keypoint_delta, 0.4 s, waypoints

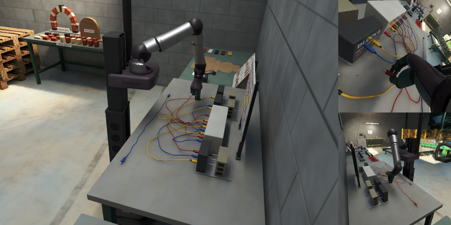R 240 788 1557, 0 100 0, -23 0 -97, 8, tips 14 33 124, 23 57 126, 7 54 125, -10 43 56, -22 42 51. Base. Camera 855, 3 51 86, 100 -5 0

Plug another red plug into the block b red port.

R555515480500500492500500508t502518494i498491497m499493496r500500500l501499501 B500500500
